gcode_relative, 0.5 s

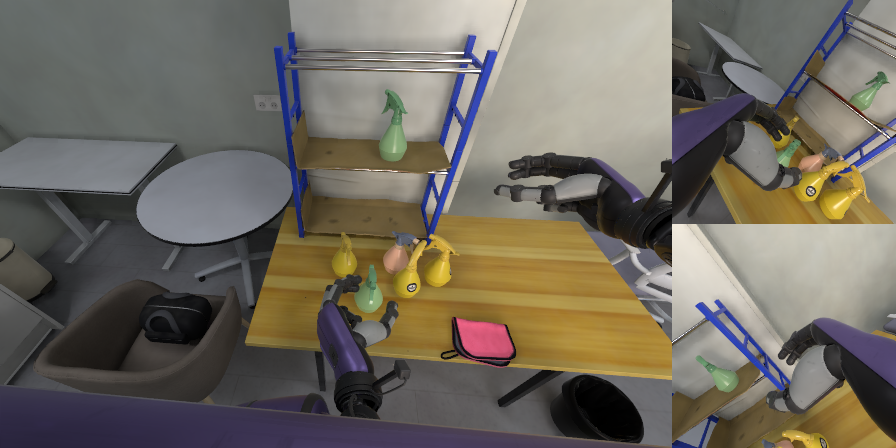R 735 -391 1181, 53 75 -38, 82 -58 0, 85, tips 26 26 218, 41 138 220, 11 138 219, -17 70 115, -38 69 104. L 525 -56 936, 79 -50 -35, -53 -85 0, 85, tips 26 -26 217, 41 -138 219, 11 -137 219, -17 -70 116, -38 -69 105. Camera 122 7 1596, 71 6 -70, 8 -100 0

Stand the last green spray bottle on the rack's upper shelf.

T1 G91 G1 X0.1 Y0.0 Z0.0 A0.0 B0.0 C0.0 S85.0
T2 G91 G1 X8.5 Y1.9 Z-10.1 A0.0 B0.0 C0.0 S89.8
T2 M100 (thumb) 0.1 2.0 -0.2
T2 M100 (index) -0.1 -2.0 0.3
T2 M100 (middle) -0.8 -2.6 -0.1
